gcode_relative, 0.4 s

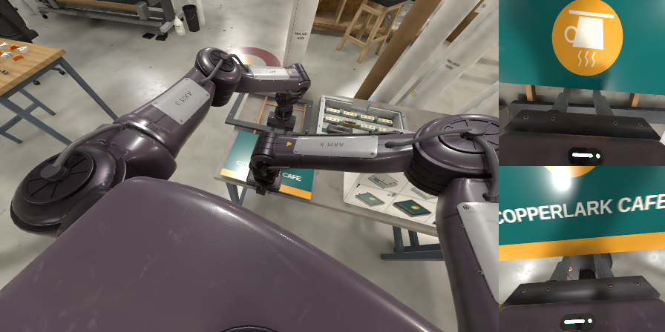R 346 119 909, 9 2 -100, 25 -97 0, 45. L 603 185 909, -9 -3 -100, -25 97 0, 42. Base. Head 32 60. Camera 114 37 1513, 42 26 -87, 52 -85 0

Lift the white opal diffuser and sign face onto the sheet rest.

T1 G91 G1 X0.2 Y0.2 Z-6.9 A0.0 B0.0 C0.0 S44.8
T2 G91 G1 X0.6 Y0.1 Z-7.4
